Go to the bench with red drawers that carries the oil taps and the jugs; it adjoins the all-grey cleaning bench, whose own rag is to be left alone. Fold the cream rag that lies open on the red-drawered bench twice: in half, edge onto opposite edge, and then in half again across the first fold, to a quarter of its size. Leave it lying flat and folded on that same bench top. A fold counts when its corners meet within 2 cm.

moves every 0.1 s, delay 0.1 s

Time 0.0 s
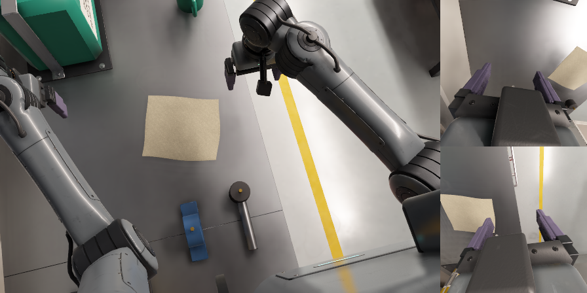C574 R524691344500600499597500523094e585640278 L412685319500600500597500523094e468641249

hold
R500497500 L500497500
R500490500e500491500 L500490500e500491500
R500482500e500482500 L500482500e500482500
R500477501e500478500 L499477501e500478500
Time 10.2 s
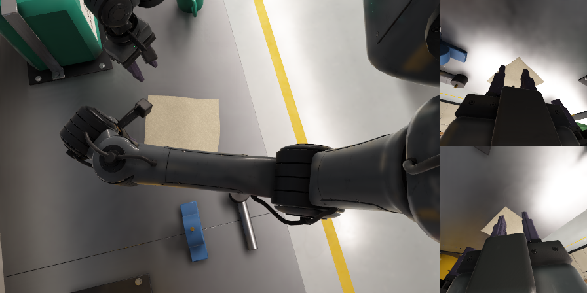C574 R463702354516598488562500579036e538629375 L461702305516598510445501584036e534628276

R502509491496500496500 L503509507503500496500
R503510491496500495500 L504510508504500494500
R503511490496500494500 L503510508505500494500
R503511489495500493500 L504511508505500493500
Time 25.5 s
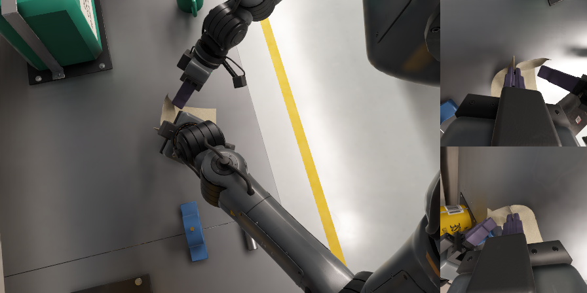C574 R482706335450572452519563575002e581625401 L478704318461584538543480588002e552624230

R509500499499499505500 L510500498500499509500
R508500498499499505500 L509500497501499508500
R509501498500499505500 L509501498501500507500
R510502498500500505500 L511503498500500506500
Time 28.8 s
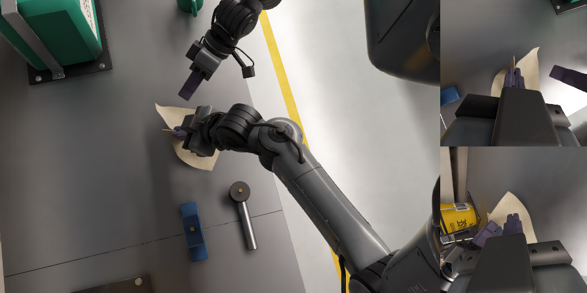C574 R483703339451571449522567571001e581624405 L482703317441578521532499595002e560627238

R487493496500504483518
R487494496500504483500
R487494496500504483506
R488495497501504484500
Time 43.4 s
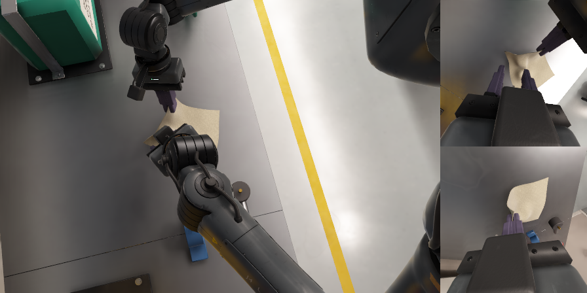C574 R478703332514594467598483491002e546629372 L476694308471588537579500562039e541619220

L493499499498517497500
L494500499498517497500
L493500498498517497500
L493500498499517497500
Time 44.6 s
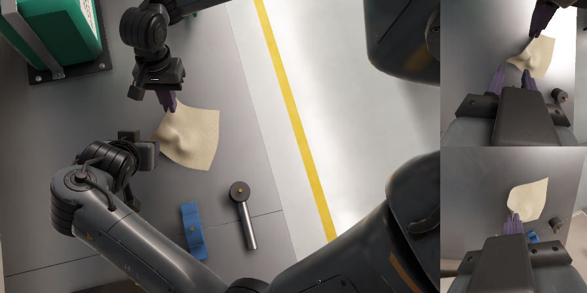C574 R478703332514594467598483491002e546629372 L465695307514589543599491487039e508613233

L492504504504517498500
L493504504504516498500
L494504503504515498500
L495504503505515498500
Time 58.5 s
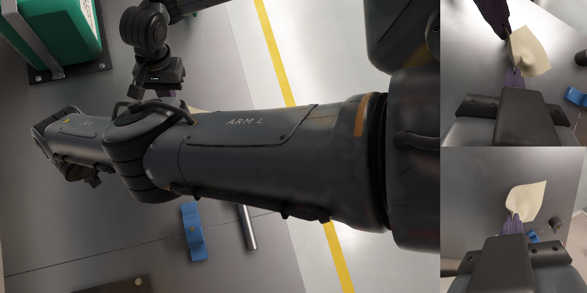C574 R478702332513594467598483490002e547629371 L469709316554574540561498420002e486600277

R502498501501502500500 L504495498494494501500e493497477
R502498500501502500500 L504494497494493501500
R502498499500503499500 L503494496493493501500
R502497499500503499500 L502493496493492502500
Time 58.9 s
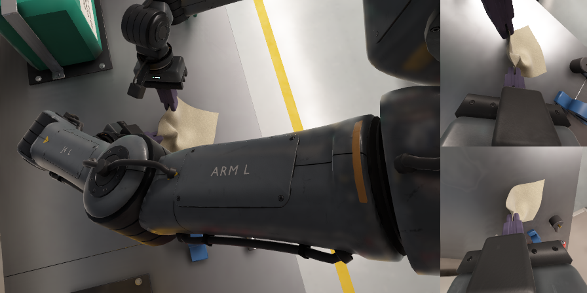C574 R479701332513594467597482486002e549629369 L471707314549579537569492428002e484600263

R502497502501503500500e502500502 L502493499493491502500
R503498501501503500500 L502494497492491502500
R502498501500503500500 L503495498492491502500
R502498500500503500500 L503495497492491503500
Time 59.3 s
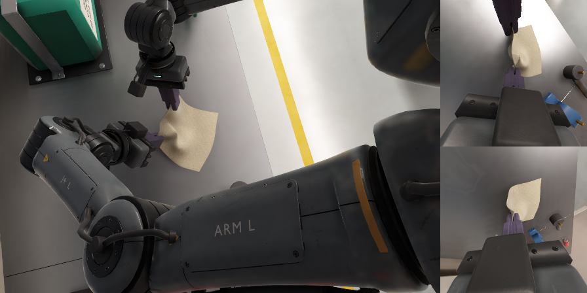C574 R480700333511594467597482481002e551629369 L472704313541585534578486439002e485600250

R503499500501503500500 L503495497492491503500
R503499501501503500500 L503495498493491502500
R502498501500503500500 L504495498493491502500
R502498501500503500500 L504495497493492503500
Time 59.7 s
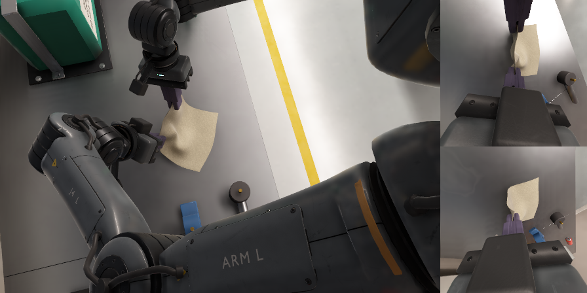C574 R481699333510594468596482477002e554629369 L473702312533590529587484453002e488600243

R502499501501503500500 L504496498493493502500
R503500502501503500500 L503497498493493502500
R502499502 L502497499494493502500
R502499502500502500500e507499497 L503497498495494502500
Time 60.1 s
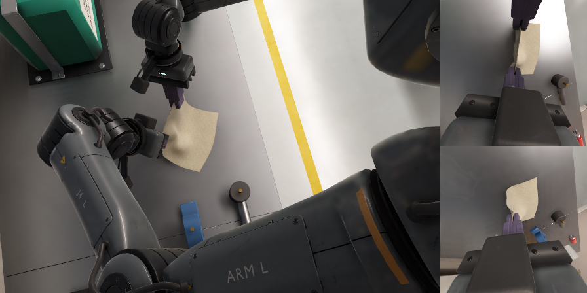C574 R482699333508594468595482473002e556629370 L475700311527594523592482465002e489600240

R502500502501503500500e509499498 L502498499495495502500
R503500503e509500500 L502499501497497502500
R503500506500502501500e509500501 L503500504499500501500
R505500507500502502500e512500501 L503500506500502501500
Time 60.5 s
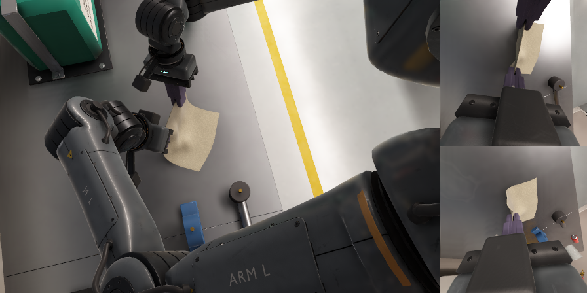C574 R483699334507595468594483469002e560629369 L476699312523595519594483469002e489601240

R507500510500503501500e515500502 L504500509501503501500
R508500512500504501500e518498501 L505500512501504501500
R509501514500505502500e521497501 L505500514501505501500
R511501516501505502500e523497501 L506501516501505502500
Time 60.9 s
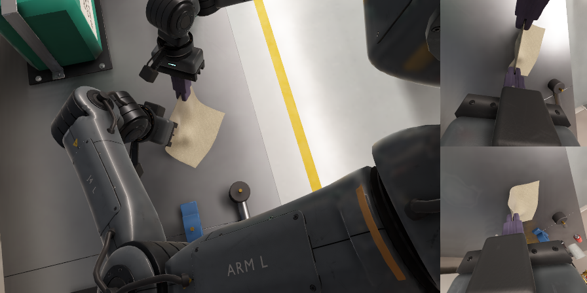C574 R486699339503595468592485465002e565629369 L477699316523595519592485465002e489601242

R512501517501505502500e523497501 L507501517501505502500
R512500517501506502500 L507500518501506502500
R511500518501506502500 L506500519501506502500
R511500519501506502500 L506500520501506502500
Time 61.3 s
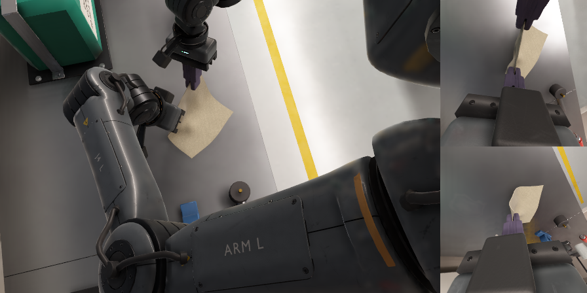C574 R491699347497595469589489456002e577627370 L481700326521596519589489456002e488603249

R512500518501506502500 L507500519501506501500
R512500518501505502500 L507500519501506501500
R510500517501505502500 L507500518501505502500
R509500516501505501500 L505500517501505502500
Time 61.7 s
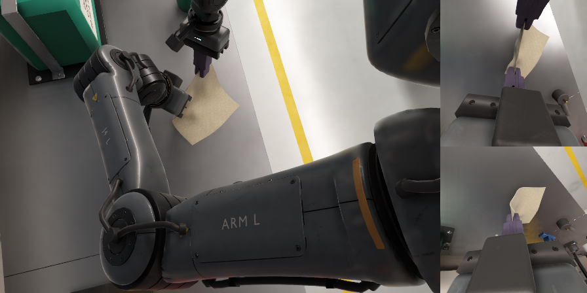C574 R496699355491595471585492449002e585625373 L484700334521596519585492448002e488604256

R509501515501505501500 L505500516501505502500
R507500514501504502500 L503500515501504502500
R506500514501503501500 L503501515501503501500
R505501513501503501500e508495495 L503501514501503501500
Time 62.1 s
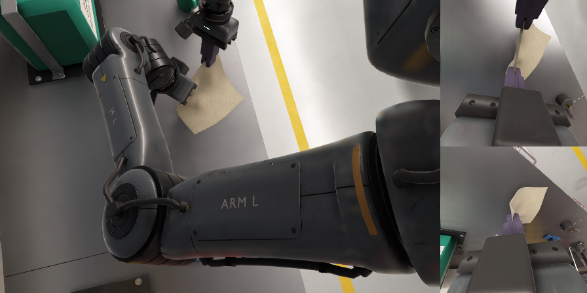C574 R499699361488596473582494443002e589623374 L486700341520596519582494443002e488604262

R505501512501504502500 L502500513501504501500
R506501511501504501500 L502501513501504501500
R505501513501503501500 L503501514501503501500
R504501512501503501500 L502500512501503502500
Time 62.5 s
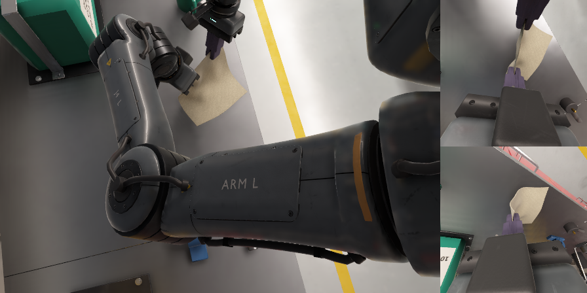C574 R501700366485596475579497439002e593621373 L487700347520596519579496438002e488604268

R505501511501503501500 L503500513501503502500
R504501512501503501500 L502501513501503501500
R503501513501503501500 L501502513501503501500
R503502511501502501500 L501502513501502501500
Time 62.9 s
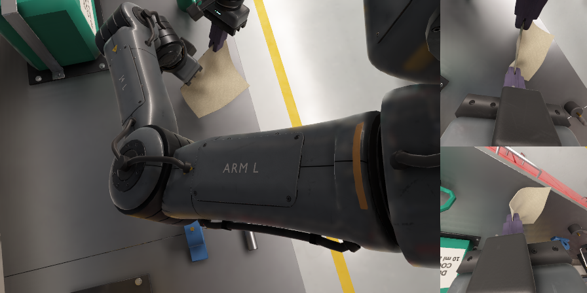C574 R503700372482596477576499435002e595620373 L488701353518596520576499435002e489604273

R503502510501502501500 L501502511501502501500
R502501507 L501501507
hold
hold
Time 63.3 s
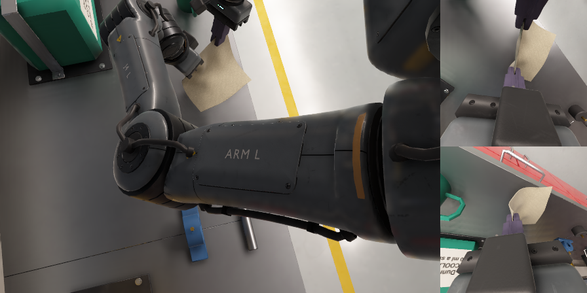C574 R504701374481596478575500434002e596619374 L488701357518596521575500433002e489604276

hold
R500501499503502504500 L499501500503502504500
R501503498506504507500 L499502500506504507500
R504503496507505508500 L501503499507505507500
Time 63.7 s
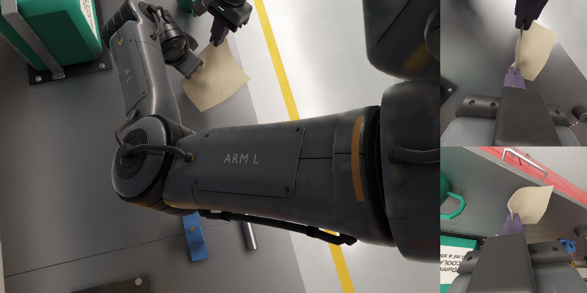C574 R504701374475595483573507432002e601617379 L488702357514596524572507431002e489605273

R502502496507505508500 L498503499507504507500
R502503497508504508500e510493518 L498503499508504508500
R502504497508504508500e507495512 L499503499508504508500
R503504497508504507500e505497503 L500503499508504507500
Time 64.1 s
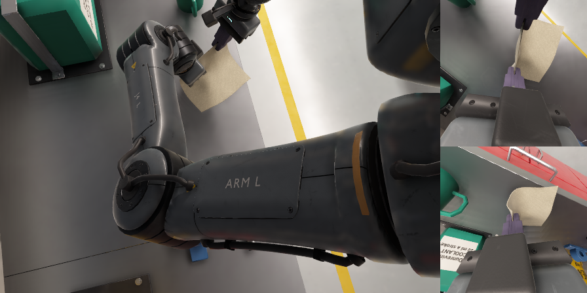C574 R505703372465593494568521429002e606614386 L488703356506594533567521429002e490606266

R502503497508504507500 L500504499508503507500
R502503496508504507500 L500504497508503507500
R503504496509503507500 L501504497508503507500
R502504497509503507500 L501504497508503507500
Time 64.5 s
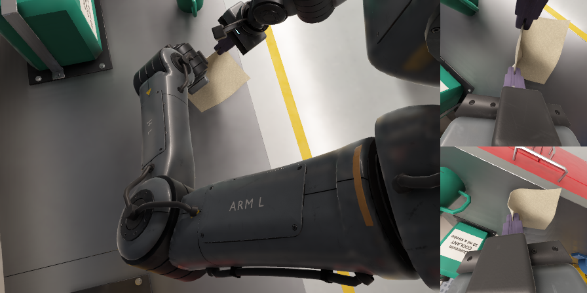C574 R506704371455589507560536429002e607613385 L488705356498590544560537429002e491607258

R503504497508503507500 L501504498509503507500
R503504496508503506500 L500504497509502506500
R504504495509502506500 L501504497508502506500
R503504495509502506500 L501505496508502507500
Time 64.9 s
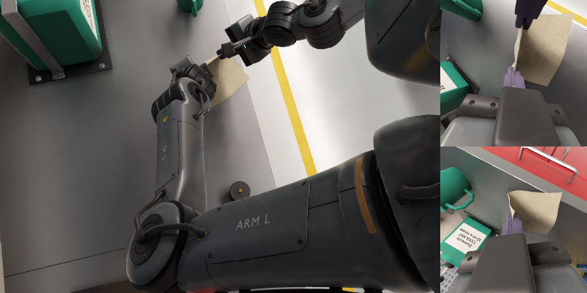C574 R507706369446581522552553433002e606613377 L488707354490582557552553433002e494609250

R504505495508502506500 L502505496509502507500
R503505494508502507500 L502505495509502506500
R503505495508502506500 L502504496508501506500
R502503497505501503500 L501503497505500504500
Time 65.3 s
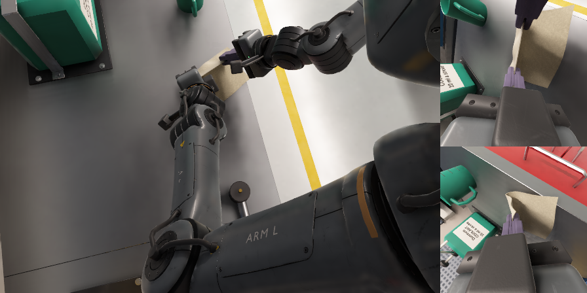C574 R509708366439572533545566439002e604614371 L489709353485573567544566439002e498612245

L500501499e499499500
Le497498501
R500500501
hold
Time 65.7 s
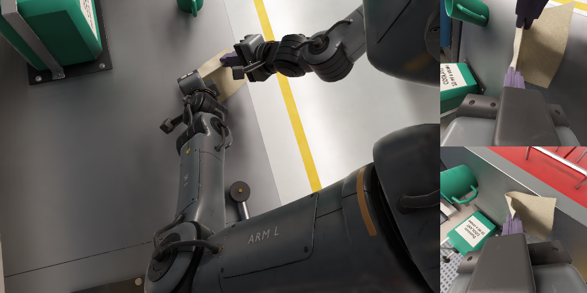C574 R509709366439571534544567440002e604614370 L489709352484571568543567440002e498611245

hold
hold
Re496504511
Re492508521
Re491510523
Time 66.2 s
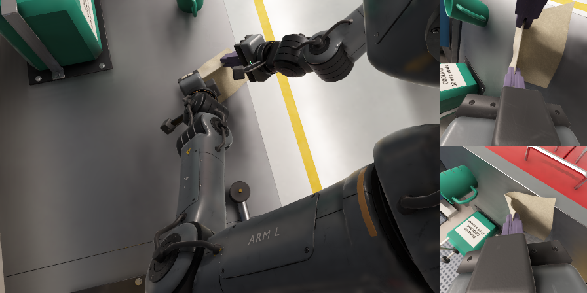C574 R509708366439571534544567440002e602616375 L489709352484571568543567440002e498611246

R500500500e490510522
R501501498502500502500e490508513 L501501498502500501500
R503503496505500504500e491505498 L502503496505500503500
R505505494506500504500 L505506493506500505500
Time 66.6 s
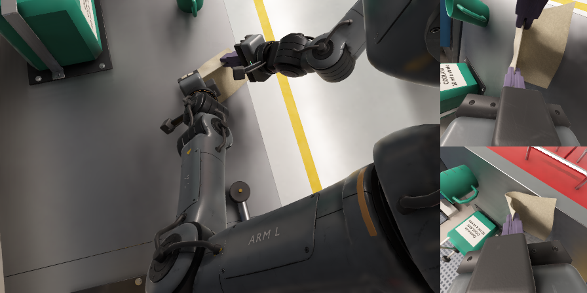C574 R509709366437569536543569442002e598619380 L490709352483569570542569442002e500612245

R504505494507500505500 L505505493507499505500
R504505495506499505500 L504505494506499504500
R504505494505499504500 L504504493505499504500
R504505494505500503500 L504504494505499504500
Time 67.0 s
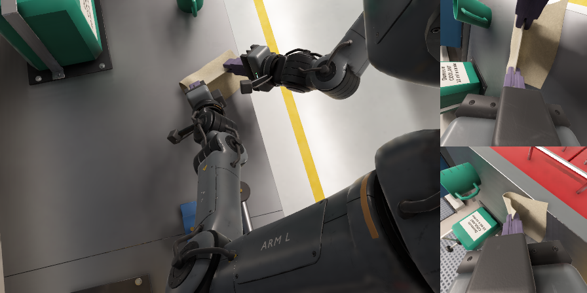C574 R511711363432561541538577449002e595621374 L492712349478561576538577449002e505616243

R504504494504500502500 L504505494504500503500
R504504495503499502500 L504504494503500502500
R503504496 L504504495502499502500
R504504495501499501500 L504505495502499502500
